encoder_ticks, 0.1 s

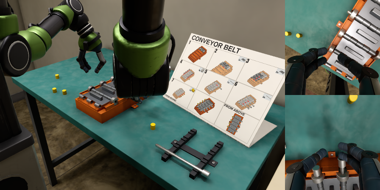R joints -49 11 75 -34 -62 -121, 446 119 909, 0 0 -100, -100 1 0, 24, tips 0 -21 146, 12 20 146, -12 20 147. L joints 28 -15 118 35 -97 91, 373 322 996, 6 14 -99, 44 -89 -10, 21, tips 0 20 145, 12 -19 146, -12 -19 146. Torso joints 812. Base. Camera -155 -415 1379, 65 57 -50, 66 -75 0
1488,2177,2899,1663,1340,674,24,0,-21,146,12,20,146,-12,20,147,2367,1874,3396,2442,949,3087,21,0,20,145,12,-19,146,-12,-19,146,812,0,0,2048

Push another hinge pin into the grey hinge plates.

1482,2189,2881,1660,1341,683,24,0,-22,146,12,20,146,-12,20,147,2367,1874,3396,2442,949,3087,21,0,19,145,12,-18,146,-12,-18,146,812,0,0,2048
